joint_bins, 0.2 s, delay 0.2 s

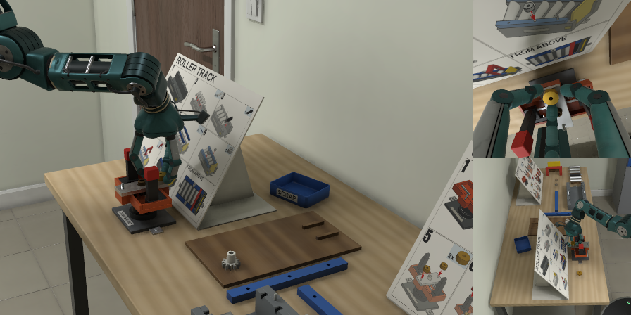R joints 69 27 66 39 -90 95, 306 -399 95, -1 0 -100, -95 -30 1, 32, tips 0 -25 153, 21 12 152, -21 12 152. Torso joints 840. Base. Camera -605 -1254 646, 75 54 -38, 59 -81 1

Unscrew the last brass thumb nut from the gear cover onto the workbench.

128 128 129 127 128 131 57 128 128 128 128 128 128 128 128 128 128 128 128 128
